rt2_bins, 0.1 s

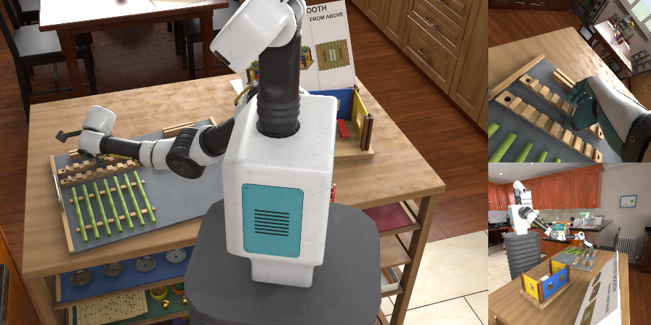R 583 -492 34, 0 0 -100, 59 -80 0, 34, tips 15 22 125, 21 71 125, 4 71 125, -13 72 121, -27 74 109. Base. Camera -82 699 1076, 14 -76 -64, -99 -17 -2

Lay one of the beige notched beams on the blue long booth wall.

0 128 128 126 128 128 128 164 128 128 128 128 128 128 128 128 128 128 128 128 128 128 128 128 128 128
